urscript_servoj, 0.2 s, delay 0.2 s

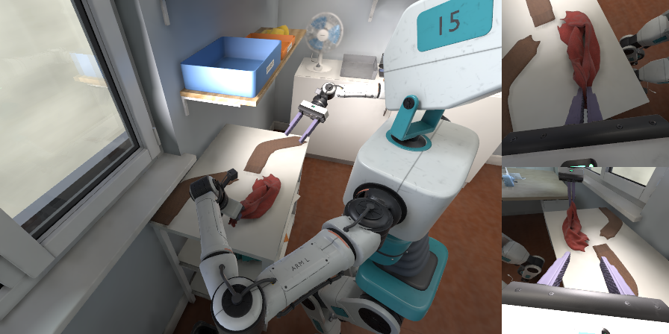R joints 86 63 -91 93 -38 58 -73, 493 -156 918, 6 84 -54, 100 -8 0, 70. L joints 86 78 -87 110 -71 72 -52, 417 287 853, 8 -44 -90, -98 -18 0, 7. Torso joints 270. Base. Camera 6 631 1545, 52 -54 -66, -73 -68 -2
servoj([1.5004, 1.0946, -1.5906, 1.6267, -0.6624, 1.0200, -1.2827]) # right
rq_move(115) # right
servoj([1.5005, 1.3680, -1.5240, 1.9227, -1.2358, 1.2551, -0.8991]) # left
rq_move(241) # left
set_torso([0.270])
set_base([0.000, 0.000, 0.0000])

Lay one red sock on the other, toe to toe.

servoj([1.5076, 1.3148, -1.6138, 1.7597, -1.2001, 1.2938, -1.1993]) # left
rq_move(247) # left
set_base([0.000, 0.000, -0.0001])
